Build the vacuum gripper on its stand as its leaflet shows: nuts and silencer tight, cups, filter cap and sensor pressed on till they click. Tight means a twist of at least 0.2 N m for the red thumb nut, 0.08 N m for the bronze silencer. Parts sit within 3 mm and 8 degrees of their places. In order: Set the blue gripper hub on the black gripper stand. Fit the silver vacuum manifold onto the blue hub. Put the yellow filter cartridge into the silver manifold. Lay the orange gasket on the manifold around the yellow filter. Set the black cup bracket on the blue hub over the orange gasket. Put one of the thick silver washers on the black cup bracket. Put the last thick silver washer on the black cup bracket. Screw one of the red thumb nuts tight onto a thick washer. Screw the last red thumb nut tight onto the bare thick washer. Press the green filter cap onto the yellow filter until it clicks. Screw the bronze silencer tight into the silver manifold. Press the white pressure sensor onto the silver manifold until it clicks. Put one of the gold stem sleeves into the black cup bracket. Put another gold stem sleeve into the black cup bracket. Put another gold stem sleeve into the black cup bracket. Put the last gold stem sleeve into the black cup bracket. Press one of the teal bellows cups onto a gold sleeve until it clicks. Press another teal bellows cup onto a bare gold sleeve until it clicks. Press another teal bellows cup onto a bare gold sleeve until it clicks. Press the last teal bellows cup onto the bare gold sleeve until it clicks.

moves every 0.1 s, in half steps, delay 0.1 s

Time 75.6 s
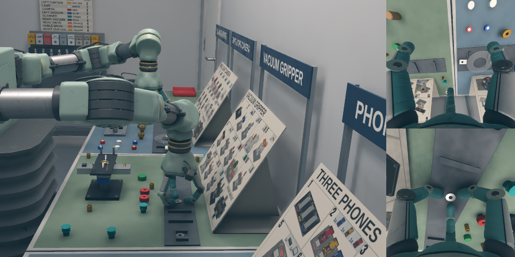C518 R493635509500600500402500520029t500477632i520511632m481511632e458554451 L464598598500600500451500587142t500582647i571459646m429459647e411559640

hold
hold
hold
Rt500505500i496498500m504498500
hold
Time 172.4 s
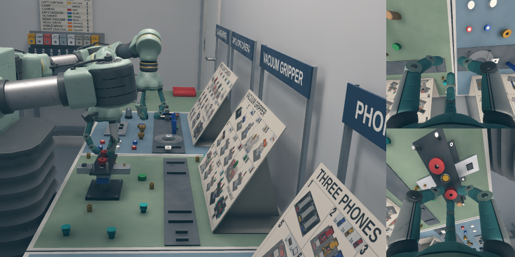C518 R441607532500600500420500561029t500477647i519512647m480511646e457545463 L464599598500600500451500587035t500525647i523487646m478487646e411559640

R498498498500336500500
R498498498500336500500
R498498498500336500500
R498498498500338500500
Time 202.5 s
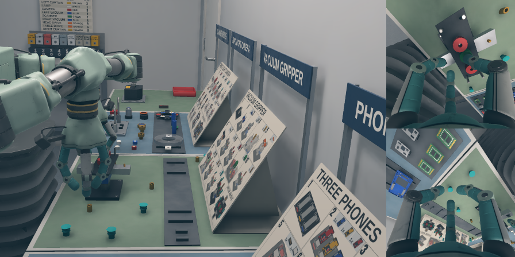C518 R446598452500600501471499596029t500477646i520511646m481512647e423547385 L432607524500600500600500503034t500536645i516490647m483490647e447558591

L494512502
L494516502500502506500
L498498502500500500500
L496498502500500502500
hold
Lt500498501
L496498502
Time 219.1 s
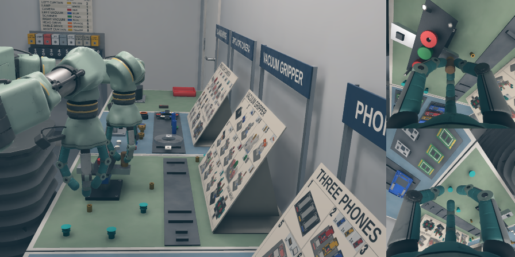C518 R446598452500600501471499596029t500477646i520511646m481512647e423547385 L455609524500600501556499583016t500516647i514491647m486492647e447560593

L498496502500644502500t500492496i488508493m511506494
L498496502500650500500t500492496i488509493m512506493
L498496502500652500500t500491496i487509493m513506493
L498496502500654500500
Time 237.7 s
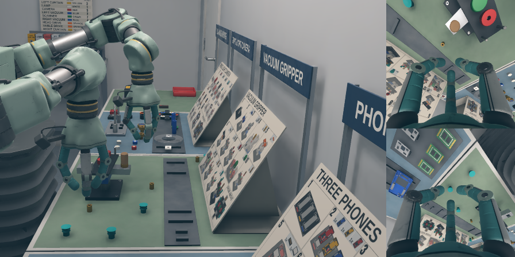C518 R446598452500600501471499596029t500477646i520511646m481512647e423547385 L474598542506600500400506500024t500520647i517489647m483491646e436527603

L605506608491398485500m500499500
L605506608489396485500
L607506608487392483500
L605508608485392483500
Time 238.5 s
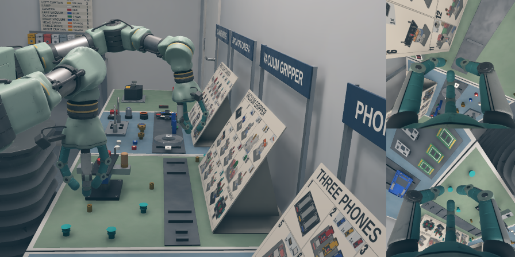C518 R446598452500600501471499596029t500477646i520511646m481512647e423547385 L506600573521598501454511412024t500520647i517490647m483490646e434537612

L604510606477404483500
L602520602477410485500
L596538594477418485500
L575568574477428485500
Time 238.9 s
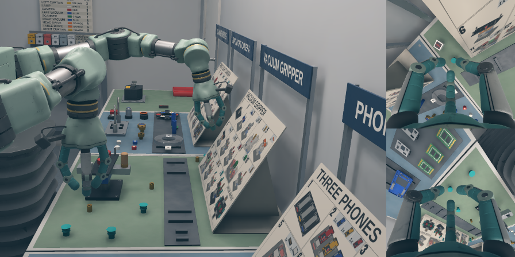C518 R446598452500600501471499596029t500477646i520511646m481512647e423547385 L525603591529596501510498401024t500520647i517490647m483490646e439545608

L549594551481438487500
L526598527485456489500
L509584512492472492500
L500552502496486496500
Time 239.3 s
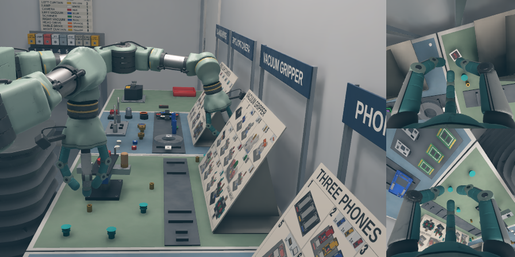C518 R446598452500600501471499596029t500477646i520511646m481512647e423547385 L531616598533594502536489407024t500520647i517490647m483490646e441556606

hold
hold
hold
hold
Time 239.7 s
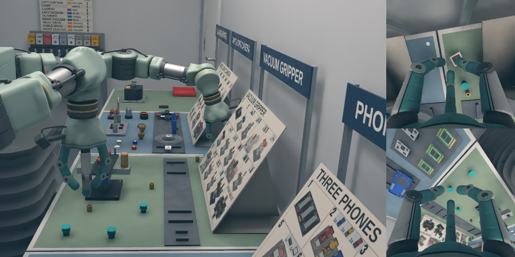C518 R446598452500600501471499596029t500477646i520511646m481512647e423547385 L532621598534594502540487409024t500520647i517490647m483490646e441558606

hold
hold
hold
L494498498
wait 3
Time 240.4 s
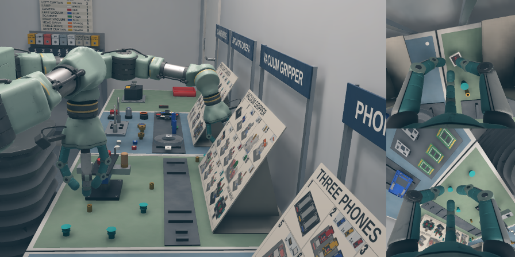C518 R446598452500600501471499596029t500477646i520511646m481512647e423547385 L531621598534594502540488409024t500520647i517490647m483490646e441558606

Lt500502500i499501500
Lt500516500i498502500m502501500
hold
Lt500517500
Lt500511500
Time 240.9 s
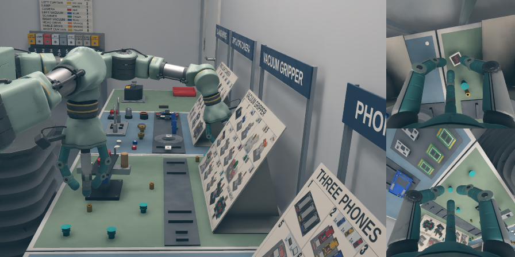C518 R446598452500600501471499596029t500477646i520511646m481512647e423547385 L531621598534594502540488409032t500537647i515491647m485491646e441558606

hold
hold
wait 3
L498510500
L500524502
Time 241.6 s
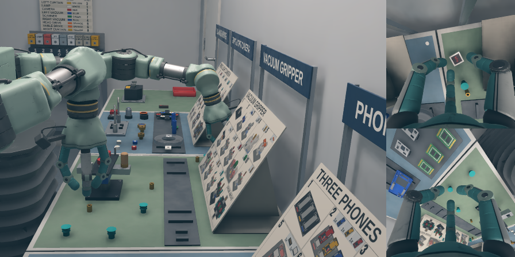C518 R446598452500600501471499596029t500477646i520511646m481512647e423547385 L531621598534594502540488409036t500543647i515491647m485491646e441558606

L500538502
L500542502500500498500
L500536500
L498528500
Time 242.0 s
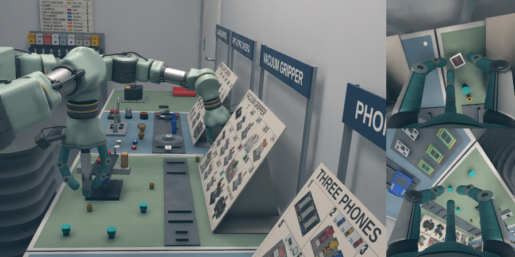C518 R446598452500600501471499596029t500477646i520511646m481512647e423547385 L532628598534594502540487409036t500543647i515491647m485491646e442562605

L496514498
hold
hold
L496498500
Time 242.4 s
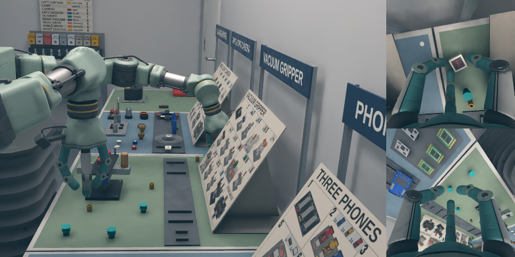C518 R446598452500600501471499596029t500477646i520511646m481512647e423547385 L532630598535594502540487409036t500543647i515491647m485491646e442563605

hold
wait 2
Lt500489500i493504500m507504500
hold
hold
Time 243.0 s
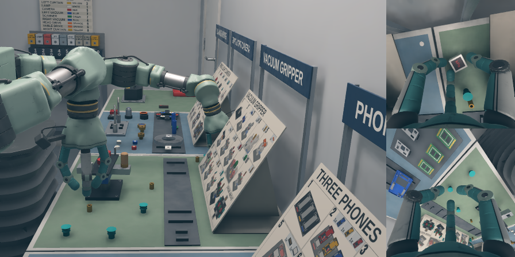C518 R446598452500600501471499596029t500477646i520511646m481512647e423547385 L532630598535594502540487409025t500536647i511494647m489493647e442563604

Lt500495500
Lt500492499i496503498m504504499
Lt500490497i495504496m505505498
Lt500488496i494505495m506507497
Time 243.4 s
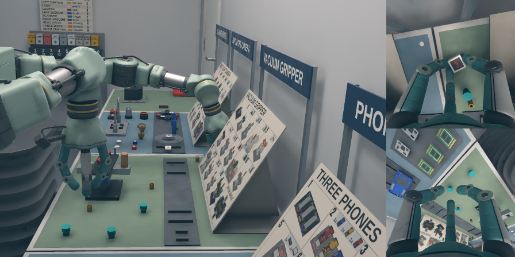C518 R446598452500600501471499596029t500477646i520511646m481512647e423547385 L532630598535594502540487409022t500534647i509494647m491493648e442563604

Lt500487495i494507495m506508496
Lt500487495i494508496m506510495
Lt500486494i495510496m506511494
hold
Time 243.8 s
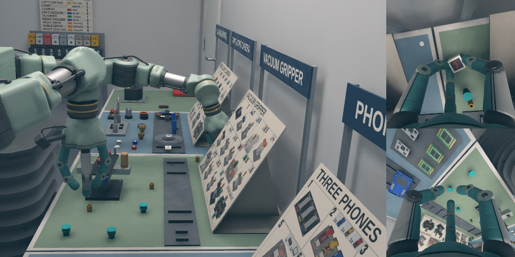C518 R446598452500600501471499596029t500477646i520511646m481512647e423547385 L532630598535594502540487409020t500533646i508494646m491494647e442563604

hold
hold
L478480499
L458458497500498500500
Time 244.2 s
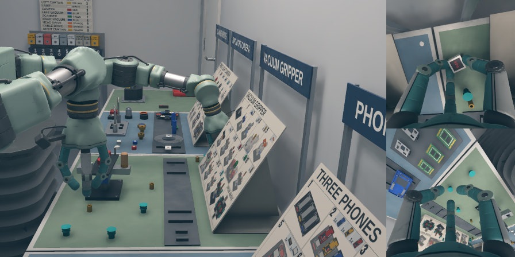C518 R446598452500600501471499596029t500477646i520511646m481512647e423547385 L532630598535594502540487409020t500533646i508494646m492494647e442563605

L430430496500492502500
L408408495498486502500
L393396494498480504500
L387390493498474504500
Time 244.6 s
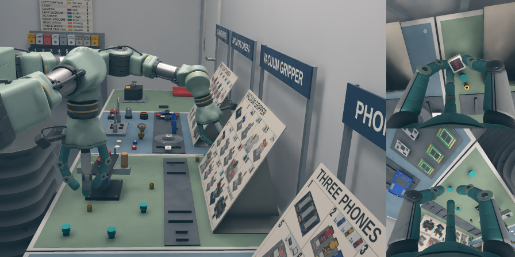C518 R446598452500600501471499596029t500477646i520511646m481512647e423547385 L520618597534594504545487412020t500533646i508494646m492494647e433553618

L383390487498470506500
L381396479498466506500
L377412461498464506500
L376434441498462506500
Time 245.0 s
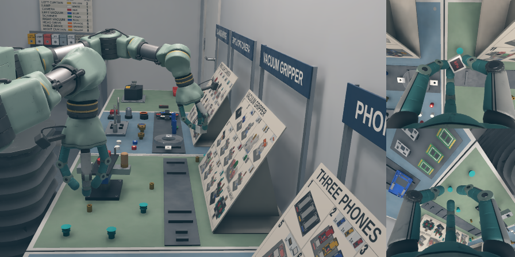C518 R446598452500600501471499596029t500477646i520511646m481512647e423547385 L502602595531595508559488420020t500533646i508494646m492494647e424541627

L377458417498460504500
L380478403498458504500
L383488393500458504500
L385494389500456504500
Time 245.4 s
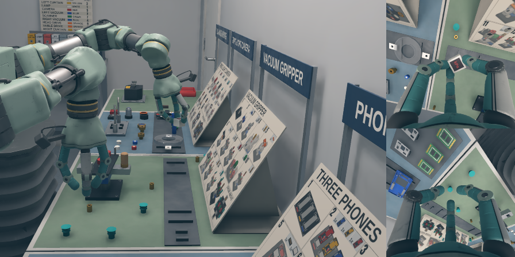C518 R446598452500600501471499596029t500477646i520511646m481512647e423547385 L482597579527595515577488437020t500533646i508494646m492494647e422536627

L385496389500456504500
L385498389500456502500
L385498391502456502500
L383498391502456500500
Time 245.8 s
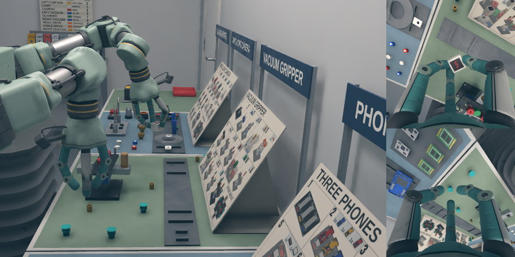C518 R446598452500600501471499596029t500477646i520511646m481512647e423547385 L464597562522595521590489457020t500533646i508494646m492494647e429532618

L383498391502458500500
L383498391502460500500
L385498391504462500500
L385498391504462498500
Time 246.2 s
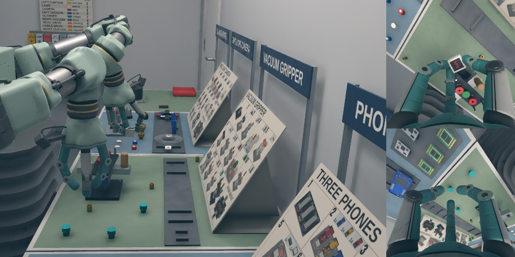C518 R446598452500600501471499596029t500477646i520511646m481512647e423547385 L448597547518595526596489474020t500533646i508494646m492494647e438531601

L385500391504464498500
L387504392502468498500
L394522402502472498500
L407540415502476498500
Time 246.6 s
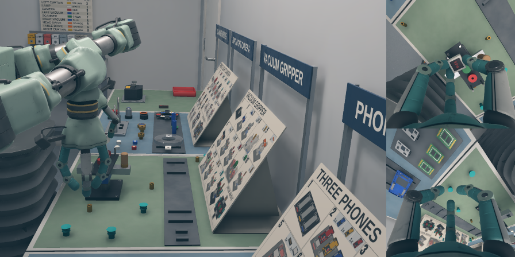C518 R446598452500600501471499596029t500477646i520511646m481512647e423547385 L431598530514594531599488491020t500533646i508494646m492494647e446534577

L432556442502482500500
L460558468500488500500
L483542489
hold
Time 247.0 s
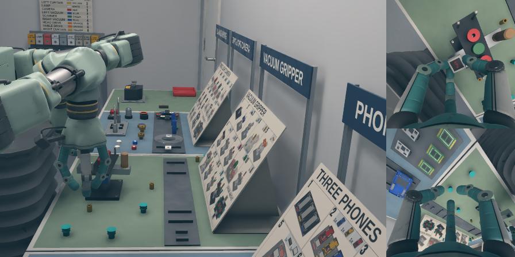C518 R446598452500600501471499596029t500477646i520511646m481512647e423547386 L423607523512594533599488500020t500533646i508494646m492494647e450543564

hold
hold
hold
hold
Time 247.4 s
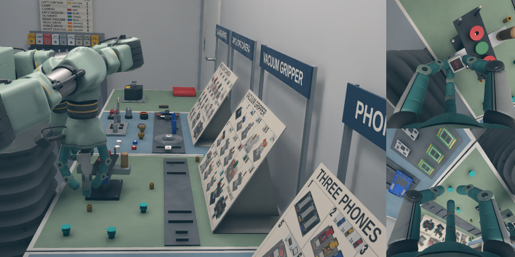C518 R446598452500600501471499596029t500477646i520511646m481512647e423547386 L423607523512594532599488500020t500533646i508494646m492494647e450544564

hold
L498498504
L500498504
hold
hold
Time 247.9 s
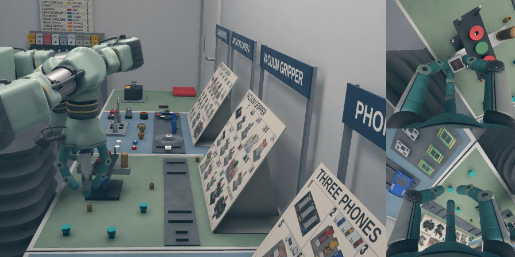C518 R446598452500600501471499596029t500477646i520511646m481512647e423547386 L423608523512594532599488500020t500533646i508494646m492494647e450544564

L498498502
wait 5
L500500504500498502500
L502504506498496506500
L504508506498496508500
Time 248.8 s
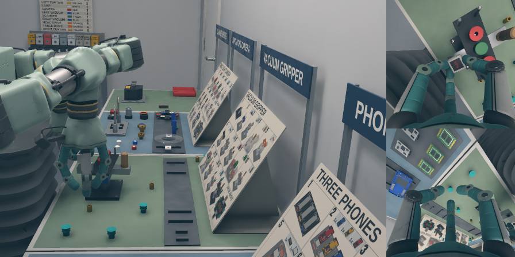C518 R446598452500600501471499596029t500477646i520511646m481512647e423547386 L423608523511594533599488500020t500533646i508494646m492494647e450544565

L502510506
L500512504
L498512502
L498514502
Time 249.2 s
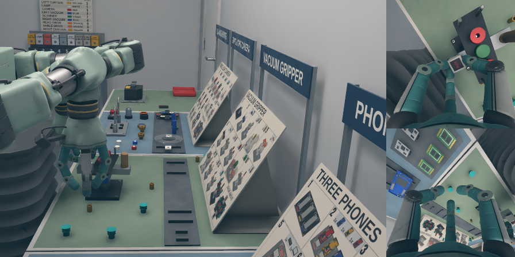C518 R446598452500600501471499596029t500477646i520511646m481512647e423547386 L424610524508594532600491502020t500533646i508494646m492494647e450546567

L498512500
L498496502
Lt500498502i501501501m499502500
Lt500497503i501502501m499503500
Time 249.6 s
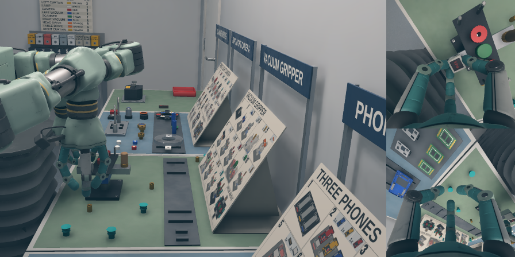C518 R446598452500600501471499596029t500477646i520511646m481512647e423547386 L424610523508594532600491502022t500534647i509494647m491493647e450547567

Lt500495502m499504499
Lt500492500i501504499m500506498
Lt500491497i500505498m502507497
Lt500515499i509498500m491498500
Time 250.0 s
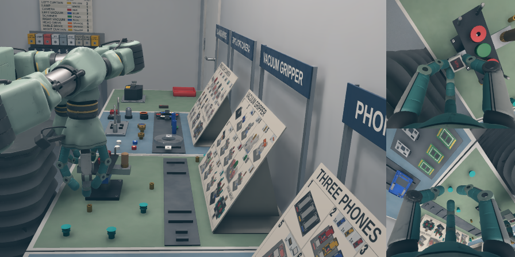C518 R446598452500600501471499596029t500477646i520511646m481512647e423547386 L424610523508594532600491501022t500534649i509494647m490494647e450546567

Lt500516498i508497499m491498499
Lt500518498i508496499m492497499
Lt500511499i506495501m491495500
Lt500503500i501497501m497496501
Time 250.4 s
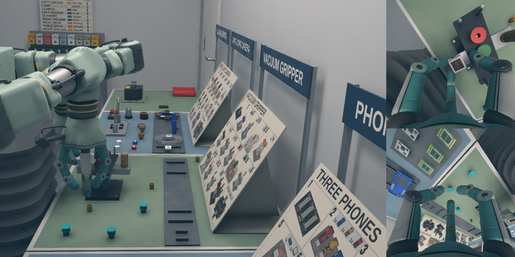C518 R446598452500600501471499596029t500477646i520511646m481512647e423547386 L424610524508594532600491502047t500551647i518490647m480490646e450546567

Lt500501502i498499502m501498502
Lt500500502i497501501m504501501
hold
Lm503501500
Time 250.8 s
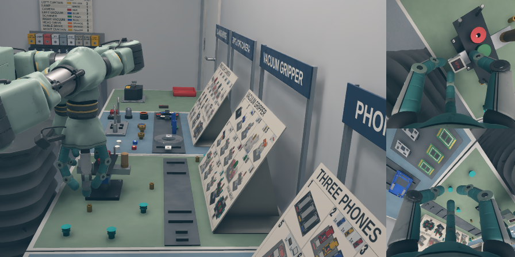C518 R446598452500600501471499596029t500477646i520511646m481512647e423547386 L424610524508594532600491502042t500549649i516490648m483490648e450546567

hold
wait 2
L500478508
L501458520498496500500
L507448556494486498500
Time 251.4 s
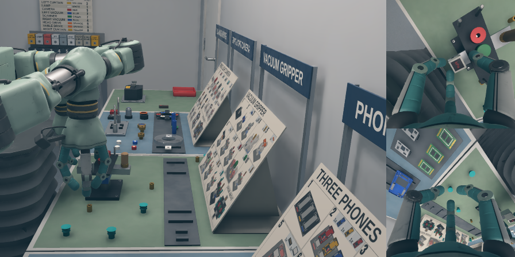C518 R446598452500600501471499596029t500477646i520511646m481512647e423547386 L424607525508595532600491502043t500550649i516490648m484490648e450545568

L512452593490472495500
L517466625483458491500i501500499m499500499
L521478643479446489500i502500499
L523486649477438489500m498500499
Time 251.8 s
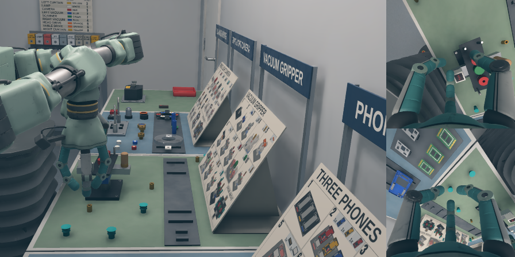C518 R446598452500600501471499596029t500477646i520511646m481512647e423547386 L427602540506596526597488521043t500550649i516490647m483490647e446542591

L523490651475432491500
L523490649475428491500
L521490649476426493500
L521490649476428495500
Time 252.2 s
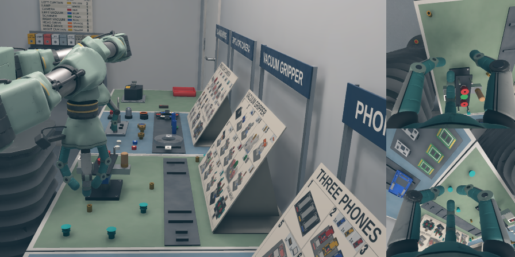C518 R446598452500600501471499596029t500477646i520511646m481512647e423547385 L431600563503599514582490556045t500550649i517490647m482490647e428547624

L521490649478430497500
L521492647480438499500
L520492639484446501500i501500499
L517492617490462501500
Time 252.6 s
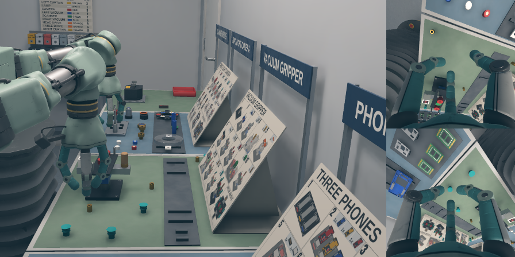C518 R445598452500600501471499596029t500477646i520511646m481512647e423547385 L435599585500600502557498582045t500550649i517490647m482490647e402552645

L513494589494476500500
L507494556498488500500
hold
hold
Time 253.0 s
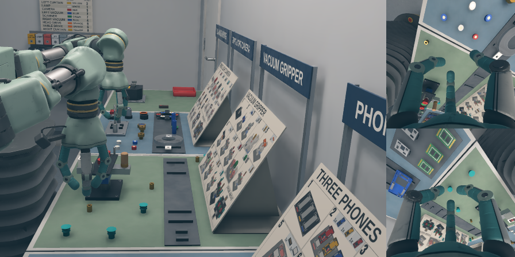C518 R446598452500600501471499596029t500477646i520511646m481512647e423547385 L436599597499600499548501588046t500550649i518490646m482490647e392553650

hold
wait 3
L498498498
L498498496
hold
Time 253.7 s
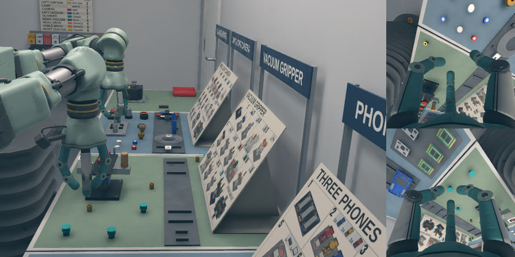C518 R446598452500600501471500596029t500477646i520511646m481512647e423547385 L436599597499600500548501588046t500550649i518490646m482490647e392553650

hold
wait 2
R498494500 L498494498
R498486500e502488502 L498486498e504488498
R498472500e502474502 L498470498e504474498
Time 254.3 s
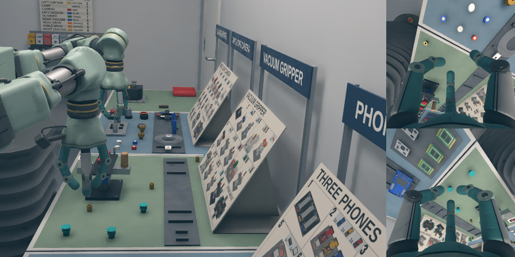C518 R446597452500600501471499596029t500477646i520511646m481512647e423547385 L436598596499600500548501588046t500550649i518490646m482490647e392553650

R498454498e502460502 L498454500e504460498
R498438498e502446502 L498438500e506448498
R498432498e502438502 L498432500e506440498
R498430500e502436502 L498430498e506436498
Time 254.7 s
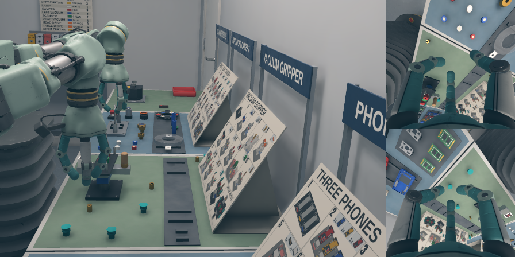C518 R446590452500600501471500596029t500477646i520511646m481512647e423539386 L436590597499600500548501588046t500550649i518490646m482490647e392545649

R498434500e502438502 L498434498e504438498
R498442500e502444502 L498440498e504442498
R498446498e502448502 L498446500e504448498
R498446498e502448502 L498446500e504446500
